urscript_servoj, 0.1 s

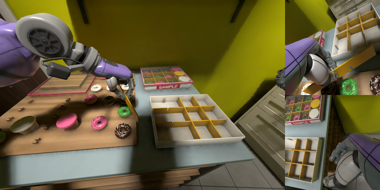R joints 132 84 -64 75 -63 112 -148, 411 -440 181, -41 68 -61, 81 -3 -59, 39, tips 15 20 124, 21 74 125, 4 74 125, -12 75 122. L joints 136 50 -83 119 98 -58 4, 477 39 101, 4 -7 -100, -39 92 -8, 0, tips 15 -42 123, 23 -55 125, 6 -54 124, -10 -42 56. Torso joints 231. Base. Camera 222 -6 320, 76 -5 -65, -7 -100 0
servoj([2.3103, 1.4683, -1.1149, 1.3031, -1.0957, 1.9469, -2.5863]) # right
rq_move(151) # right
set_thumb([0.015, 0.020, 0.124]) # right
set_index([0.021, 0.074, 0.125]) # right
set_middle([0.004, 0.074, 0.125]) # right
set_ring([-0.012, 0.075, 0.122]) # right
servoj([2.3823, 0.8707, -1.4428, 2.0811, 1.7180, -1.0061, 0.0715]) # left
rq_move(255) # left
set_thumb([0.015, -0.042, 0.123]) # left
set_index([0.023, -0.055, 0.125]) # left
set_middle([0.006, -0.054, 0.124]) # left
set_ring([-0.010, -0.042, 0.056]) # left
set_torso([0.231])
set_base([0.000, 0.000, 0.0000])

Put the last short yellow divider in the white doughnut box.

servoj([2.3121, 1.4674, -1.1134, 1.3016, -1.0958, 1.9490, -2.5849]) # right
set_thumb([0.015, 0.020, 0.125]) # right
servoj([2.3797, 0.7854, -1.4389, 2.0598, 1.7384, -0.9917, 0.0457]) # left
set_thumb([0.016, -0.055, 0.118]) # left
set_index([0.022, -0.049, 0.123]) # left
set_middle([0.006, -0.048, 0.121]) # left
